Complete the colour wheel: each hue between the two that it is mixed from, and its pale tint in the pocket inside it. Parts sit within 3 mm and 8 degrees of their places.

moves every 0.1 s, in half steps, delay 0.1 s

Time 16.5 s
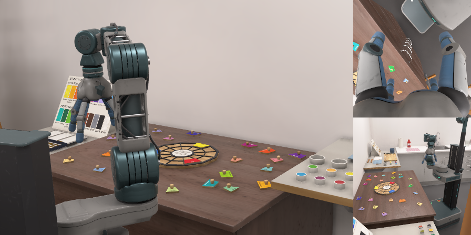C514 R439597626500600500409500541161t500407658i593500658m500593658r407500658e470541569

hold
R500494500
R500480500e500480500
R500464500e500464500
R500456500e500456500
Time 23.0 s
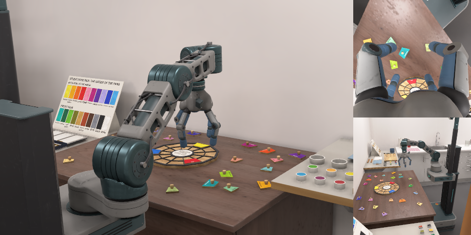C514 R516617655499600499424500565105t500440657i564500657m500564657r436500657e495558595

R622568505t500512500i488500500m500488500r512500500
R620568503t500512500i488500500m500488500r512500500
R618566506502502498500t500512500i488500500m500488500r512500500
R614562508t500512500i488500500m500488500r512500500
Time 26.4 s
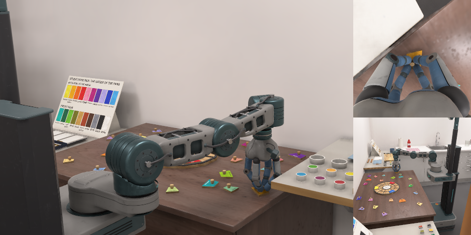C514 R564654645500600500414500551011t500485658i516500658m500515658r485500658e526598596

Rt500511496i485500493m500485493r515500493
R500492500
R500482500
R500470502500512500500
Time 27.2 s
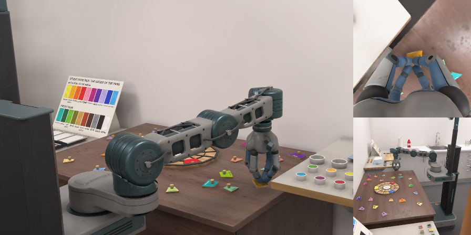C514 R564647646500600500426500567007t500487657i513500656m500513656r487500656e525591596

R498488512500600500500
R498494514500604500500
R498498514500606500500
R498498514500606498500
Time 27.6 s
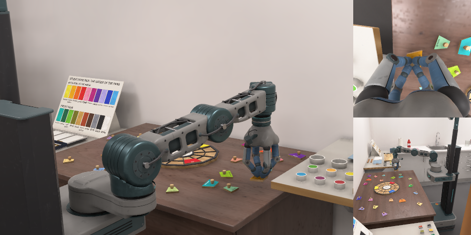C514 R563644649500600500486500599007t500487657i513500656m500513656r487500656e521588596

R498500516500606498500
R498500516500604500500
R496500517500604500500
R496498517500606498500
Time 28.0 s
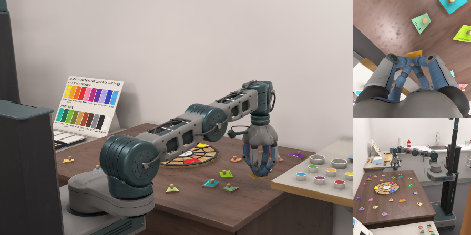C514 R563644652499600500559500580007t500487656i513500656m500513656r487500656e517587598

R496498517500606498500
R496500517500600500500
R498500514500592500500
R498500514500588500500
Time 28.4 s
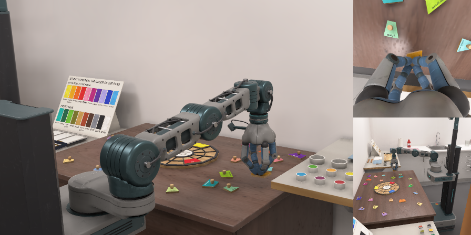C514 R562644655500600500598500517007t500487656i513500656m500513656r487500656e514588602

R498504512500594498500
R498506512500600498500
R500512512500594498500
R502524512500584500500
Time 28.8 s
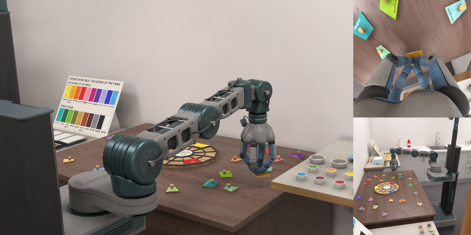C514 R562645658500600500587500451007t500487656i513500656m500513656r487500656e513589607

R501536508500562500500
R499544504500540498500
R498538502500520498500
R498526502e504522473
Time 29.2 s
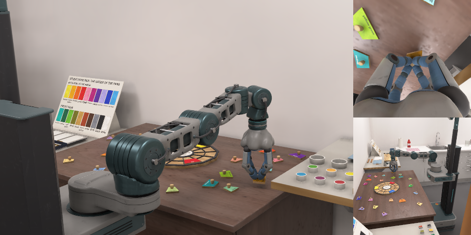C514 R562651660500600501555501416007t500487656i513500656m500513656r487500656e513596610

R500516500
R499508494
hold
hold
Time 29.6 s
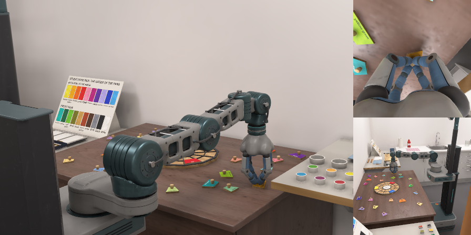C514 R562655660501600500552500415007t500488656i513500656m500513656r487500656e513598607

Rt500507497i490501495m500490495r510501495
R500504498t500502499i497500499m500497499r503500499
Rt500499500i501500500m500501500r499500500
R498500498t500497500i503500500m500503500r497500500
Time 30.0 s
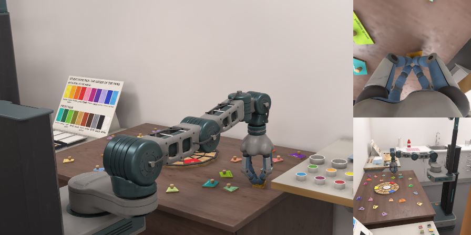C514 R562655660500600501552500415008t500487657i514500657m500514657r487500657e513599607

R498488498t500495500i505500500m500505500r495500500
R500474500500500500500t500498500i502500500m500502500r498500500
R500454500503508495500t500492500i508500500m500508500r492500500
R498446498509516489500m500507501r493500501
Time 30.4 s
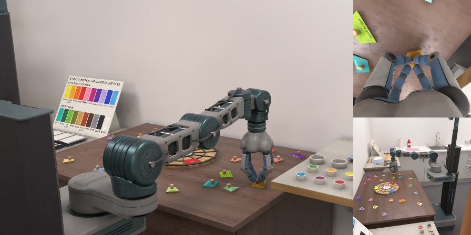C514 R562651660501600501552500414016t500483657i518500657m500518657r483500657e513596607

R495452497515526480500t500489501i510500501m500510501r489500501
R495466497519532477500
R498484498512522484500m500505500e462470473
R500494500e485452482
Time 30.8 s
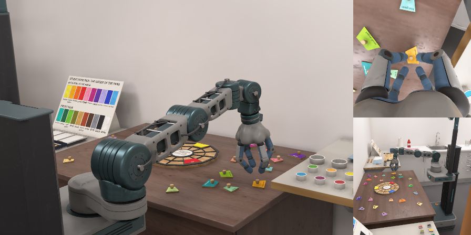C514 R561642659515598510535504406037t500472658i528500657m500527658r472500658e505589602

Re498444486
R500498500500500500500i501500500e501448490
Re505446495
Re506446497
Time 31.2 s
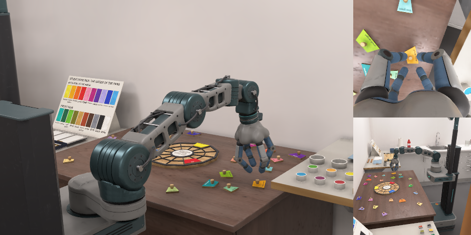C514 R562642659516598510533504406039t500471658i529500658m500529657r471500658e503578599

Re508446499
R500500500e508450501
Re508450499
Re508452503
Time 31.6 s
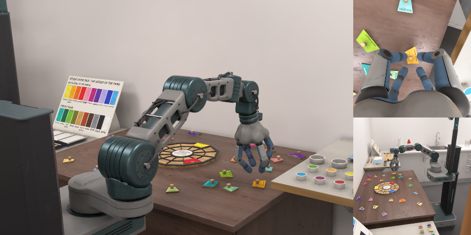C514 R561642660516598510534504406039t500471658i529500658m500529657r471500658e505567599

hold
R500500500502500500500t500498500i502500500m500502500r498500500e505454505
R498498498513516490500r497500500e487444492
R496494499527538476500i502500500m500502500
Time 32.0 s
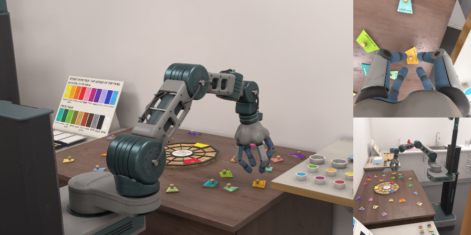C514 R562642660517598512532505406041t500470658i530500658m500530657r470500658e506559600

R493496495538548470500
R493498493544550470500
R495508497541542476500
R498512498536532481500
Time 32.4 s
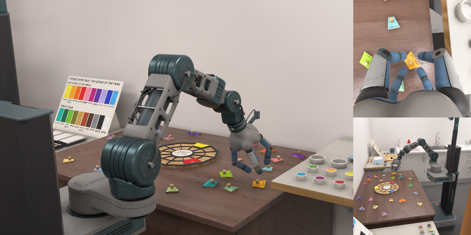C514 R561642659542587527503528404044t500469658i531500658m500531657r468500658e497551593

R500518498526524486500
R500522498519516491500
R498518500509508495500
R500508498504502497500
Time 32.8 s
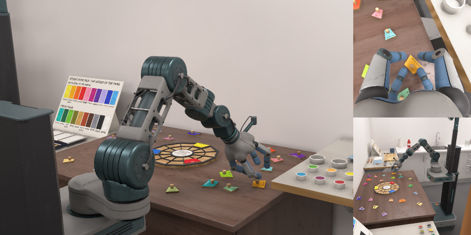C514 R562645659554577534492545411044t500469658i531500658m500531657r468500658e492552591

hold
hold
R509514507t500502500i498500500m500498500r502500500
R516526512t500503499i495500499m500496499r505500499
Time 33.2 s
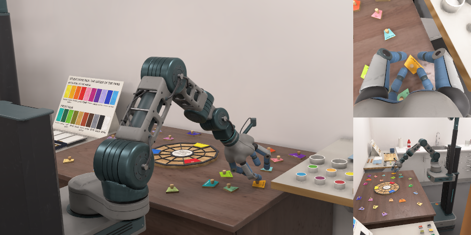C514 R562646659554576535492546411044t500469658i531500658m500531657r468500658e491553591

R516530510t500504500i495500500m500496500r505500500
R507524503t500503499i496500499m500497499r504500499
R500516498t500506498i493500497m500493497r507500497
R496512499t500509500i492500500m500491500r508500500
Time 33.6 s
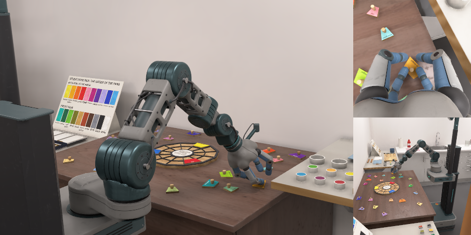C514 R564651661554577534492546411035t500473657i526500657m500527657r473500657e495556594

R496506501t500510501i490500501m500491501r510500501
Rt500508501m500492502r508500502
Rt500498499i501500499m500501499r499500499
Rt500499498i499500497m500497497r503500496
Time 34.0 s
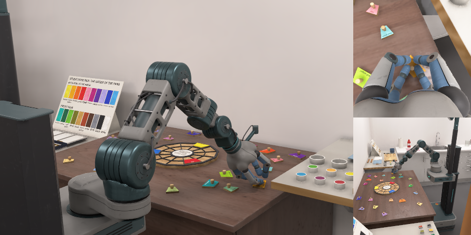C514 R563652661554576535492546411017t500484657i517500657m500520658r481500658e495556595

Rt500502497i494500495m500492494r508500494
Rt500504497i492500495r509500494
R498492498t500505498i492500496m500490495r511500495
R494480499i496500498r510500496
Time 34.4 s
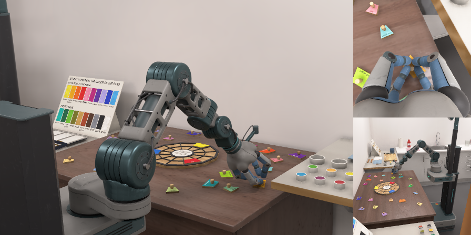C514 R563653661554577535492546411015t500485654i512500652m500519655r482500655e495556595

R490466512500498500500e484490490
R486458530500496500500i499500500
R479460553500492500500
R472470573500488500500
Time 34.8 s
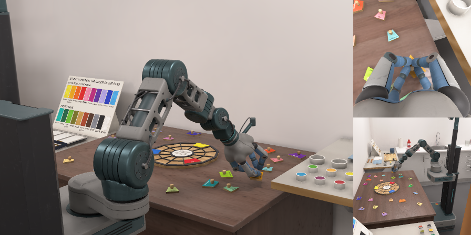C514 R561645664554576536494546411014t500487654i510500652m500519655r482500656e492554594

R466484590500484500500
R460492603500482500500
R455496613500480500500
R452496620500480500500
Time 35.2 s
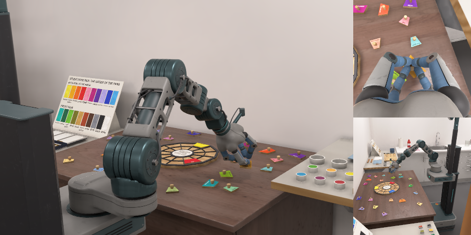C514 R553642684549577542504546411014t500487654i510500652m500519655r482500656e492555601

R452496618500480500500e501530566
R452498616500480500500e499532563
R451500614502480500500
R450500618502478500500
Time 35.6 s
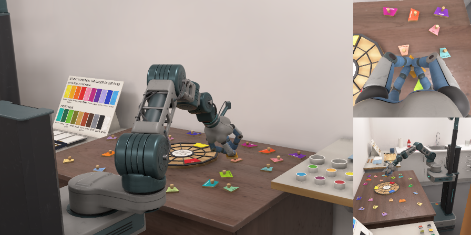C514 R543642709542577548517545412014t500487654i510500652m500519655r482500656e492561615

R452500620502478500500
R454498618502480500500
R457500609502482500500
R460500601502482498500
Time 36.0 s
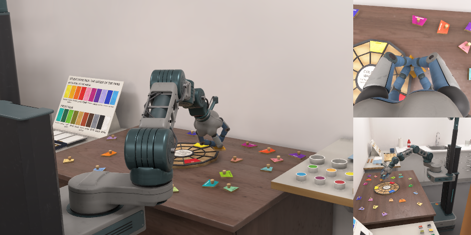C514 R533642734535577554530545416014t500487654i510500652m500519655r482500656e493567631

R470502585502484498500
R477506568500488500500e499534549
R486512546502492500500
R490514530
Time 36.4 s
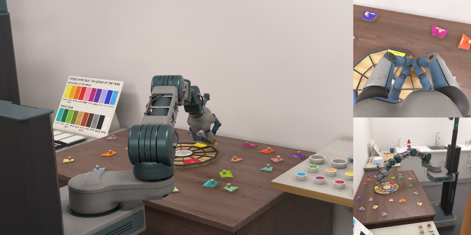C514 R526643750529577557538545419014t500487654i510500652m500519655r482500656e492574645

R496508515502498500500
hold
hold
hold
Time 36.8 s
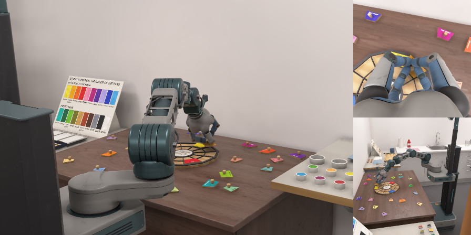C514 R525644753528577558540546420014t500487654i510500652m500519655r482500656e492576648

hold
hold
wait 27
R498512498500498500500
R498524498500496500500
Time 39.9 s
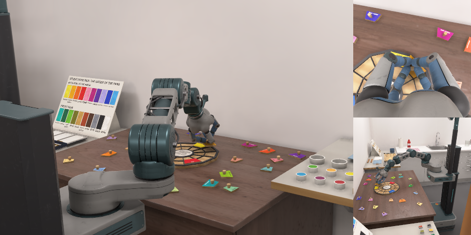C514 R525644753528576558540546420014t500487654i510500652m500519655r482500656e492576648

R498526498
R500518500
R500512500
R500510500
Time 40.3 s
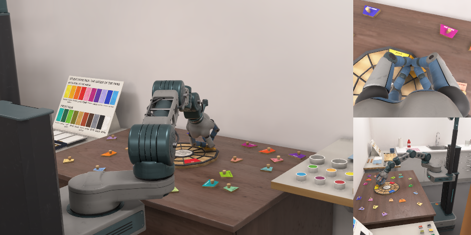C514 R525649753527576558541546421014t500487654i510500652m500519655r482500656e492578648

R500508500t500498500i503500501m500494497r505500497
Rt500492502i510500504m500501500r498500500
R500502500t500488503i515500505m500507502r493500501
R500500498t500490503m500507502r492500502
